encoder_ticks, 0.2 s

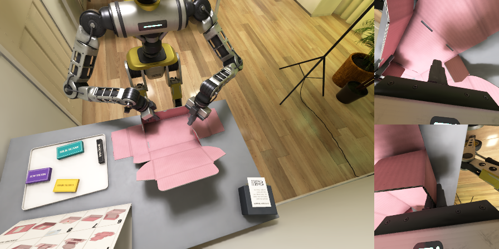R joints 23 38 -49 122 53 -81 -31, 328 -67 35, 6 42 -90, -100 0 -7, 3. L joints 39 34 -50 110 57 -83 -4, 430 81 80, 17 -37 -91, 87 50 -4, 0. Torso joints 392. Base. Camera 799 -104 801, -44 20 -87, 31 95 6
2315,2477,1486,3440,2649,1130,1697,3,2497,2437,1484,3299,2701,1098,2000,0,392,0,0,2048

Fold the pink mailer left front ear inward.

2317,2476,1484,3440,2648,1127,1697,0,2428,2500,1518,3439,2702,1071,2154,0,392,0,0,2048
